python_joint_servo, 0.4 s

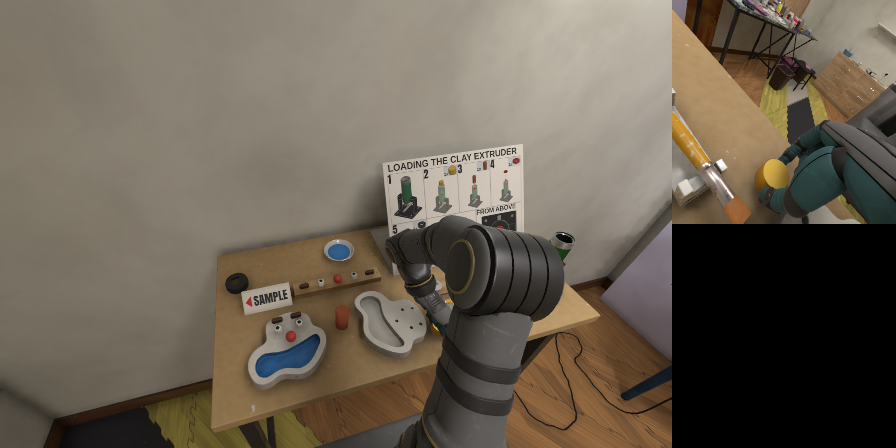R joints 41 25 25 114 -36 78 173, 319 -188 18, 4 -17 -98, -97 -25 0, 15, tips 13 19 104, 14 58 105, 5 36 58. Torso joints 455. Base. Camera 21 136 637, 74 -20 -64, -27 -96 0
arm.servo_j([0.711, 0.439, 0.434, 1.984, -0.626, 1.366, 3.013])
arm.gripper.move(0.015)
arm.move_thumb(0.013, 0.019, 0.104)
arm.move_index(0.014, 0.058, 0.105)
arm.move_middle(0.005, 0.036, 0.058)
torso.move(0.455)
base.move(0.000, 0.000, 0.000)

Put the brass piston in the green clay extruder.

arm.servo_j([0.730, 0.346, 0.440, 1.954, -0.586, 1.449, 2.925])
arm.gripper.move(0.000)
arm.move_thumb(0.015, 0.036, 0.099)
arm.move_index(0.015, 0.041, 0.100)
arm.move_middle(0.005, 0.036, 0.056)
